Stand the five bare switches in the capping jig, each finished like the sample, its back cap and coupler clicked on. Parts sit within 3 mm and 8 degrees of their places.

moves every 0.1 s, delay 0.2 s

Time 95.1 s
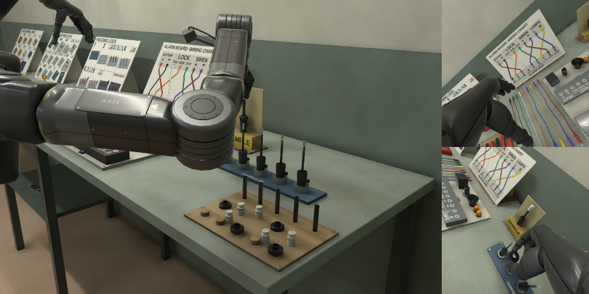C519 R502555499483599504527501596011t516528624i515563625m507545563r490542556l478542551e492540401 L382519584499600500426499432096t515512623i521394624m504394625r487393622l472396602e305522570

R503512517
R501513506
R500509500
hold
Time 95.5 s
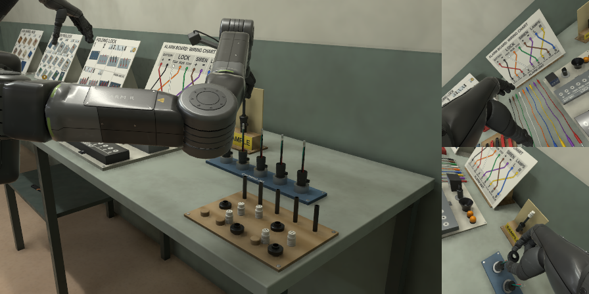C519 R504558509483599504527501596011t516528624i515563625m507545563r490542556l478542551e493540412 L382519584499600500426499432096t515512623i521394624m504394625r487393622l472396602e305522570

hold
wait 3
R499499498
hold
hold
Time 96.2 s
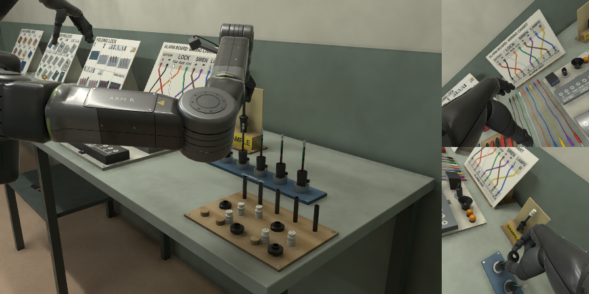C519 R504560509484599504527501596011t516528624i515563625m507545563r490542556l478542551e493541412 L382519584499600500426499432096t515512623i521394624m504394625r487393622l472396602e305522570

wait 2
Re501487495
Re501475491
Re501471490
Re500473493
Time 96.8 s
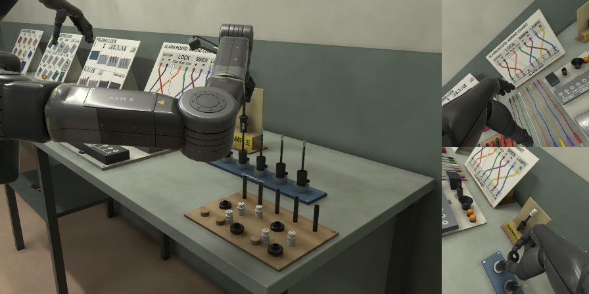C519 R504561509484599504527501596011t516528624i515563625m507545563r490542556l478542551e493539411 L382519584499600500426499432096t515512623i521394624m504394625r487393622l472396602e305522570

Re499473494
Re498473495
Re497473496
Re496474498
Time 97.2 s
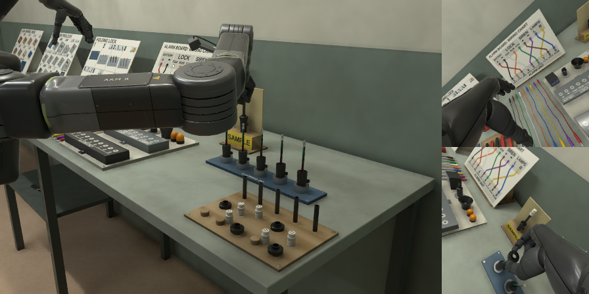C519 R504560509484599504527501596011t516528624i515563625m507545563r490542556l478542551e493527408 L382519584499600500426499432096t515512623i521394624m504394625r487393622l472396602e305522570

Re495473499
Re495473500
Re493474503
Re493474503
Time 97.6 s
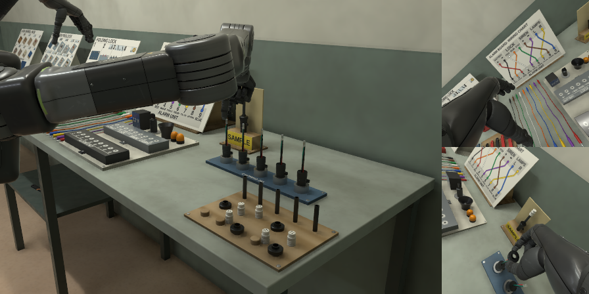C519 R504560509484599504527500596011t516528624i515563625m507545563r490542556l478542551e491516407 L382519584499600500426500432096t515512623i521394624m504394625r487393622l472396602e305522570

Re492474504
Re491473506
Re490475507
Re489476508
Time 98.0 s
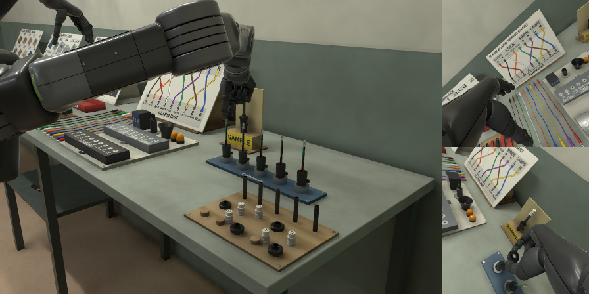C519 R504560509484599504527500596011t516528624i515563625m507545563r490542556l478542551e489505408 L382519584499600500426500432096t515512623i521394624m504394625r487393622l472396602e305522569

Re489477509
Re488478510
Re491484508
hold
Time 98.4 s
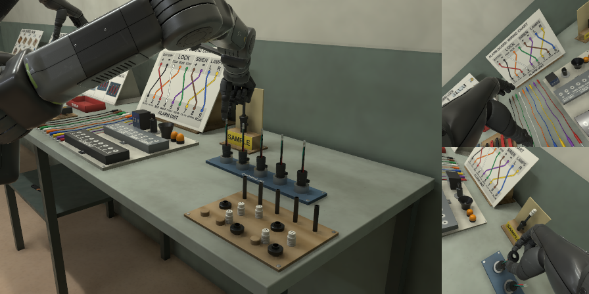C519 R504561509483599504527501596011t516528624i515563625m507545563r490542556l478542551e484495411 L382520584499600500426499432096t515512623i521394624m504394625r487393622l472396602e305523570

hold
hold
hold
hold
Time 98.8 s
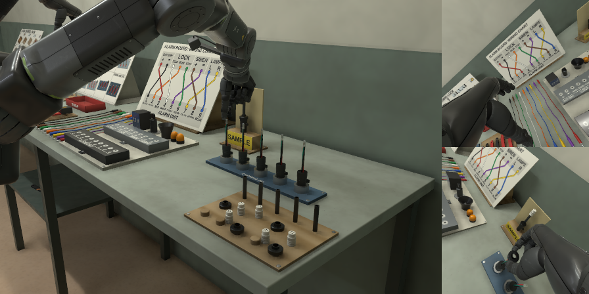C519 R504560509484599504527501596011t516528624i515563625m507545563r490542556l478542551e482491412 L382519584499600500426499432096t515512623i521394624m504394625r487393622l472396602e306523570

R499500498
R499502498
R499504498e504506498
R499505499
R500506499
R500506499e505509499
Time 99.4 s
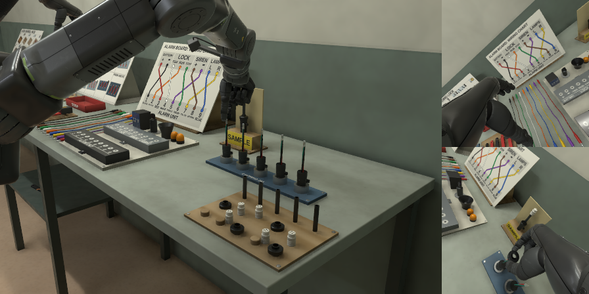C519 R503561509484599504527501596011t516528624i515563625m507545563r490542556l478542551e483492412 L382519584499600500426499432096t515512623i521394624m504394625r487393622l472396602e305523570

R500505499
R500505499
R499503499e503507499
hold
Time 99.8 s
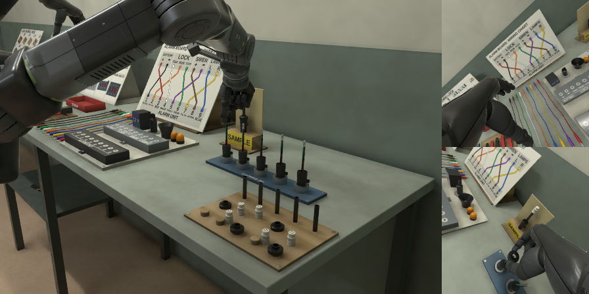C519 R504564509484599504527501596011t516528624i515563625m507545563r490542556l478542551e484495411 L382519584499600500426499432096t515512623i521394624m504394625r487393622l472396602e305522570

hold
hold
hold
hold
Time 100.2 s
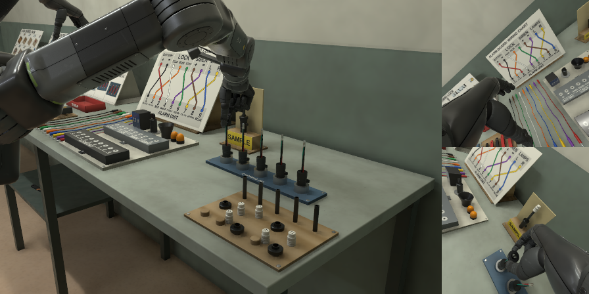C519 R503565509484599504527501596011t516528624i515563625m507545563r490542556l478542551e485497411 L382519584499600500426499432096t515512623i521394624m504394625r487393622l472396602e305523570

R500500499
hold
hold
hold
Ri502487496r500501500
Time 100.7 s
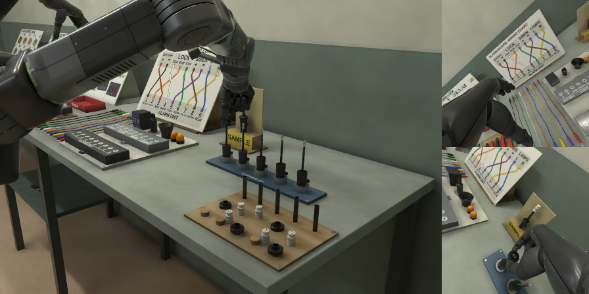C519 R503565509484599504527501596011t516528624i515563625m507545563r490542556l478542551e485497411 L382519584499600500426499432096t515512623i521394624m504394625r487393622l472396602e305523570

R500500499
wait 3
R499501499
R499505499e504508498
R499510498
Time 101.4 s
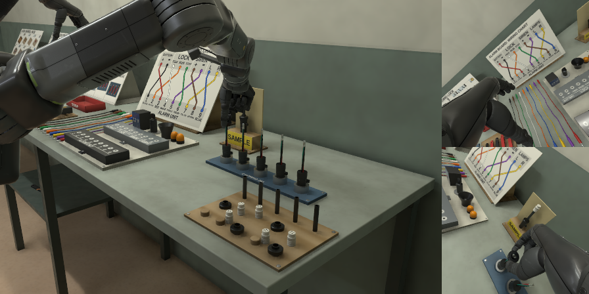C519 R504566509484599504527501596011t516528624i515563625m507545563r490543556l478542551e485497411 L382519584499600500426499432096t515512623i521394624m504394625r487393622l472396602e305523570

R500512498
R500514499e505512500
R500514499
R500514499
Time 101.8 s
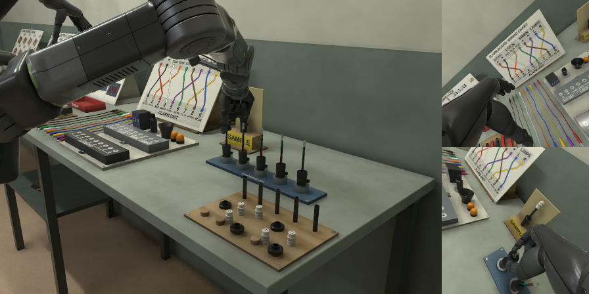C519 R503570509484599504527501596011t516528624i515563625m507545563r490543556l478542551e487500411 L382519584499600500426499432096t515512623i521394624m504394625r487393622l472396602e305522570

R500512499e504511500
R500512499
R500510499
R499506499e503509499
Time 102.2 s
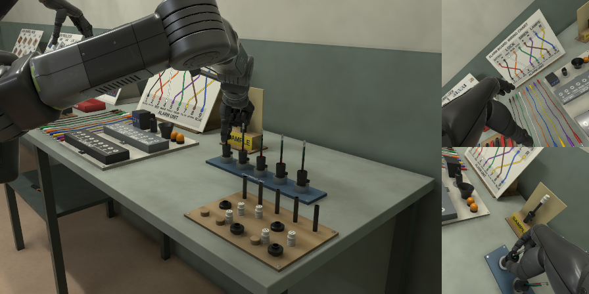C519 R504576509484599504527501596011t516528624i515563625m507545563r490543556l478542551e488505411 L382519584499600500426499432096t515512623i521394624m504394625r487393622l472396602e305522570

R499504499
hold
hold
hold
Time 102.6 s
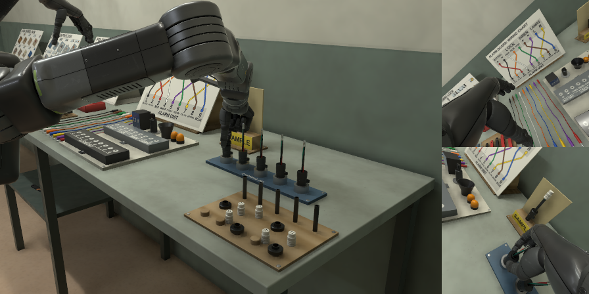C519 R503579509484599504527501596011t516528624i515563625m507545563r490543556l478542551e490508410 L382519584499600500426499432096t515512623i521394624m504394625r487393622l472396602e305523570

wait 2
R500500499500500502500
R500500499500500504500
R501501499499500504500
R501501500499500504500
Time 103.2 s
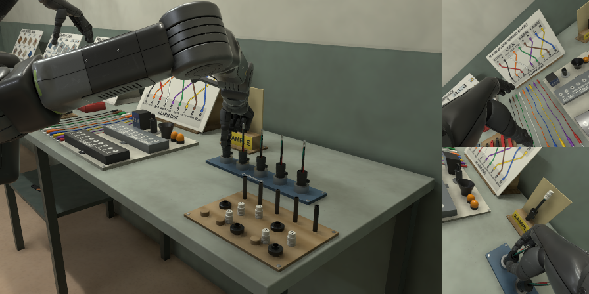C519 R503579509483598504527501596011t516528624i515563625m507545563r490543556l478542551e490509410 L382519584499600500426499432096t515512623i521394624m504394625r487393622l472396602e305523570

R500502500
R500502500
R499502499
R499502499
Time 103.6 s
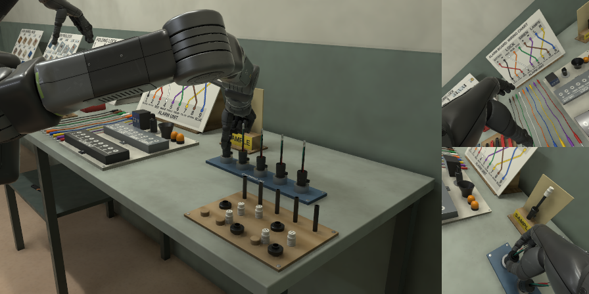C519 R504580509477597503527503596011t516528624i515563625m507545563r490543556l478542551e490511411 L382519584499600500426499432096t515512623i521394624m504394625r487393622l472396602e305523570

R500503498
R500502499
hold
R500501499
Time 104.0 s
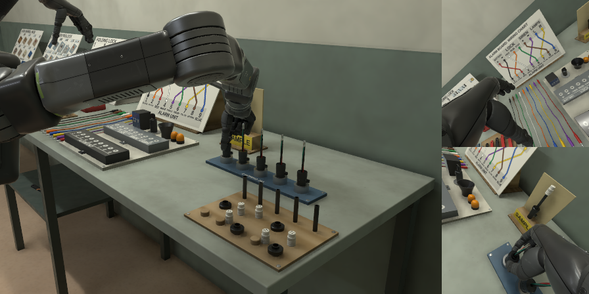C519 R503581509477597503527503596011t516528624i515562625m507545563r490543556l478542551e491512411 L382519584499600500426499432096t515512623i521394624m504394625r487393622l472396602e305523570

hold
L500499499
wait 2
R500500499
R500499499
R500498499
R500497499
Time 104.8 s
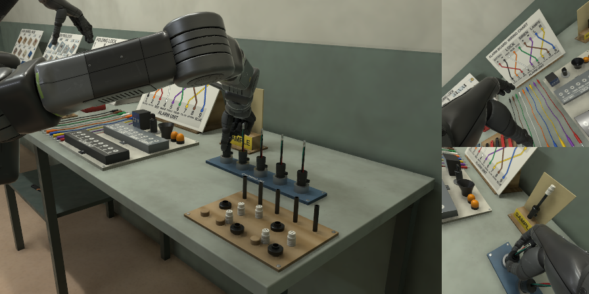C519 R504582509477597503527503596011t516528624i515562625m507545563r490543556l478542551e491512411 L382519584499600500426499432096t515512623i521394624m504394625r487393622l472396602e305523570

R500496499
R500496499
R500497498
R500497498
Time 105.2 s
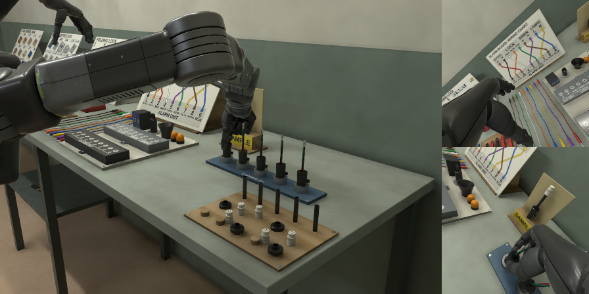C519 R504581509478597503527503596011t516528624i515562625m507545563r490543556l478542551e491512411 L382519584499600500426499432096t515512623i521394624m504394625r487393622l472396602e305523570

hold
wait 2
R499500499
hold
R499501499
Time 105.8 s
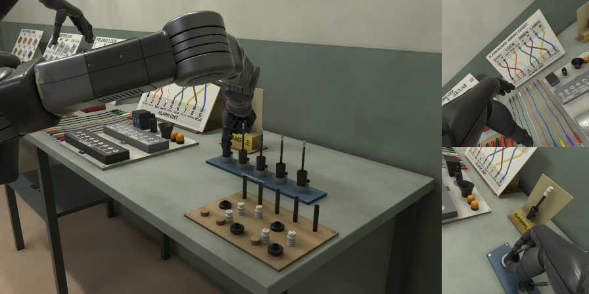C519 R504580509478597503527503596011t516528624i515562625m507545563r490543556l478542551e490511411 L382519584499600500426499432096t515512623i521394624m504394625r487393622l472396602e305523570

R500501499
R500501499
R500501499
hold
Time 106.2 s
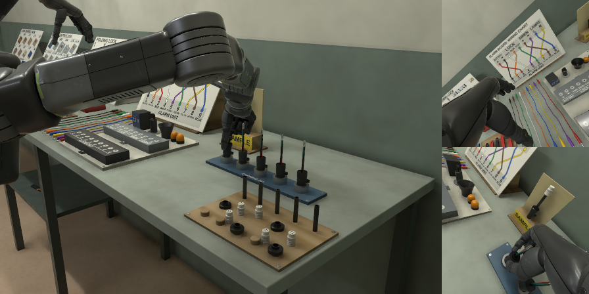C519 R504581509477597503527503596010t516528624i516562625m507545563r490543556l478542551e491512411 L382519584499600500426499432096t515512623i521394624m504394625r487393622l472396602e305523570

hold
hold
R500500499t501506499i501494498
Rt500499500i500499500
Ri500501500
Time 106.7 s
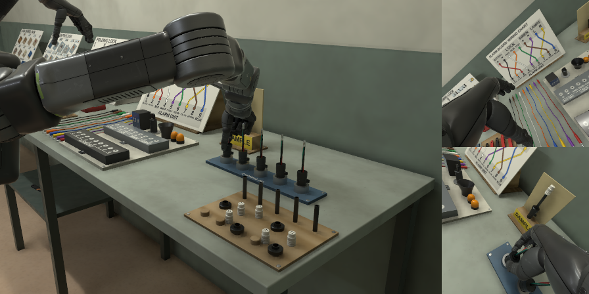C519 R504581509478597503527503596010t516528624i516562625m507545563r490543556l478542551e491512411 L382519584499600500426499432096t515512623i521394624m504394625r487393622l472396602e305523570

Rt500499500i500502500
Rt500499500i500502500
Rt500498500i500503500
Rt499496500i499506500m500500503r500498503l500498503
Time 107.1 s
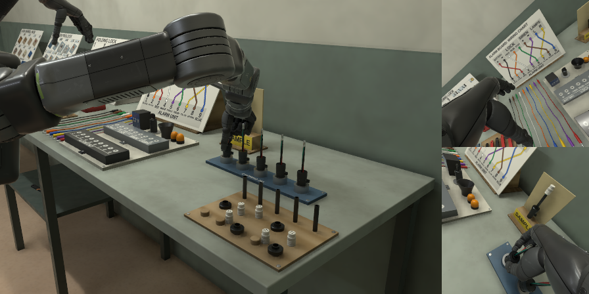C519 R504581509477597503527503596014t516526625i516564625m507545563r490543556l478542551e491512411 L382519584499600500426499432096t515512623i521394624m504394625r487393622l472396602e305523570

Rt499497500m500500506r500497504
Rt499499500i500504500r500498507l501498506
Rm499499504l500500504
Rm499500502r500500504l500500502
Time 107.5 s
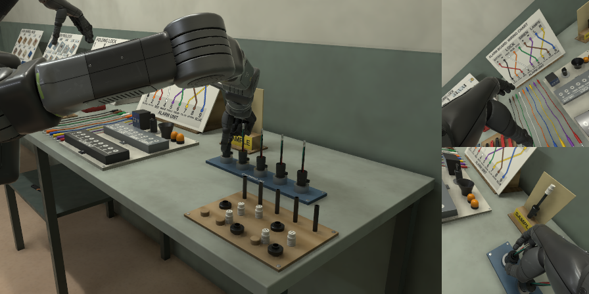C519 R504582509477597503527503596020t515522625i515570625m507544567r490541559l478540553e491512411 L382519584499600500426499432096t515512623i521394624m504394625r487393622l472396602e305523570

Rm500500502l500500502
Rm500500502r500500502l501499503
Rm500500502
Rm500500502
Rm500500502
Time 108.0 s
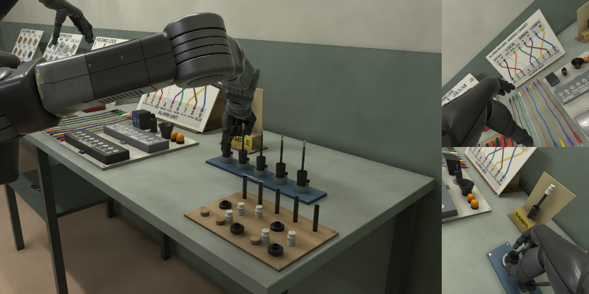C519 R504582509478597503527503596020t515523625i515571625m506544571r490540565l478539558e491512411 L382519584499600500426499432096t515512623i521394624m504394625r487393622l472396602e305523570

Rm500500502
R499498499m500500502
hold
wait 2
R500498499
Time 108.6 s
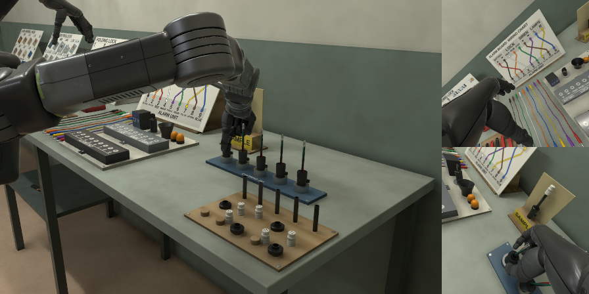C519 R504581509478597503527503596020t515523625i515571625m506544574r490540566l479539559e491512411 L382519584499600500426499432096t515512623i521394624m504394625r487393622l472396602e305523570

R500496499
R500494498
R500493498
R500494498
R500495499
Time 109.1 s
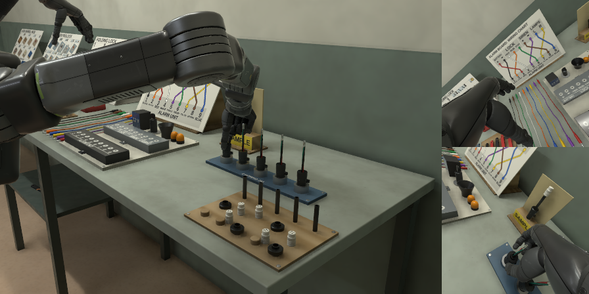C519 R504580508478597503527503596020t515523625i515571625m506544574r490540566l479539559e491512411 L382519584499600500426499432096t515512623i521394624m504394625r487393622l472396602e305523570

R500496499
R500496499
hold
hold
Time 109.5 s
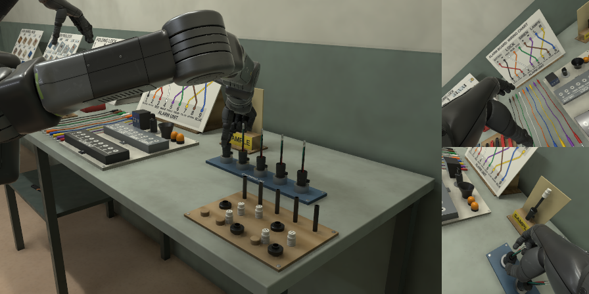C519 R504578508477597503527503596020t515523625i515571625m506544574r490540566l479539559e490511410 L382519584499600500426499432096t515512623i521394624m504394625r487393622l472396602e305523570

hold
Rt500506500i500495500
Rt500512500i500489500
Rt500512500i500489500
Rt500503499i500498499
Rt500507498i501493498m500500498r500500498l500500498
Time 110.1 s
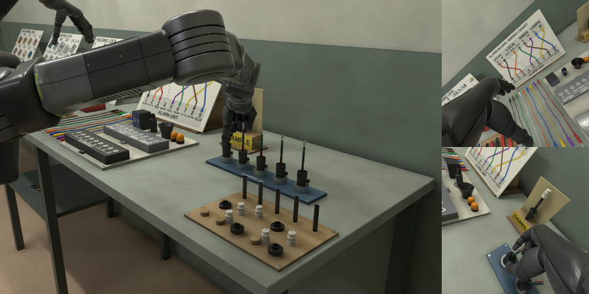C519 R504578508478597503527503596012t515528625i515566626m506544574r490540566l479539559e490511410 L382519584499600500426499432096t515512623i521394624m504394625r487393622l472396602e305523570

Rt500500499i500499500m499500500r500500501l500500501
Rt500504499i500496499m500500499r499500500l500500499
Rt501505499i501495499m500500497r500500498l500501498
Rl501500497
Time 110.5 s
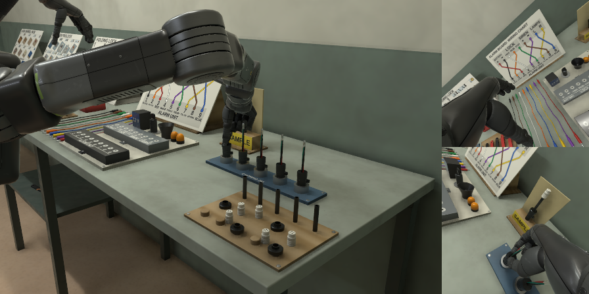C519 R504578508478597503527503596001t515535624i516559625m506544573r490540565l479539559e490511410 L382519584499600500426499432096t515512623i521394624m504394625r487393622l472396602e305523570

Rt500504499m500500497r500500497l501500497
Rm500500497r500500497l500500498
Rt500504499i500497499m500500497l500500498
Rm500500497r500501497l500501498
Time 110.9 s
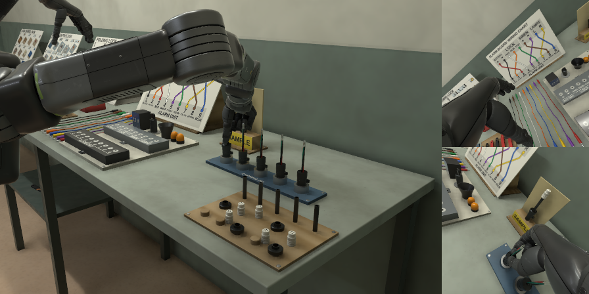C519 R504578508478597503527503596000t516538623i517556624m506544570r490540563l479539556e490511410 L382519584499600500426499432096t515512623i521394624m504394625r487393622l472396602e305523570

Rm500500497
Rt500505499i500497499
Rt500504499l500500499
R500501499t500501500i500499500m500500501l500499500
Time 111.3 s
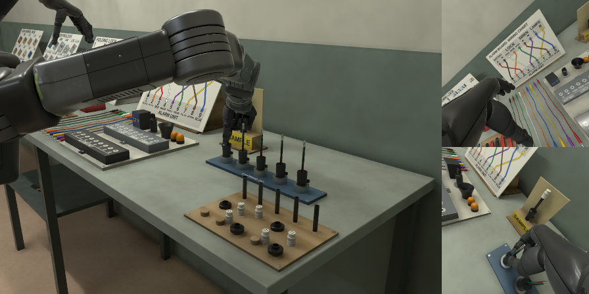C519 R504578508478597503527503596000t516538623i516555624m506544566r490541559l479540554e490511410 L382519584499600500426499432096t515512623i521394624m504394625r487393622l472396602e305523570

R500502499t500500499r500500501l500500501
Rt500501500l500500501
R499503499t500501500
R499504499
R499505498
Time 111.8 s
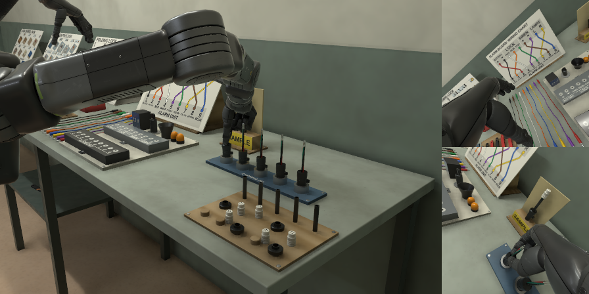C519 R504578508478597503527503596000t515537623i516555624m506544567r490541560l479540554e490511410 L382519584499600500426500432096t515512623i521394624m504394625r487393622l472396602e305523570

R500505498t500503499
R500505498
R500506498
Rt500504499
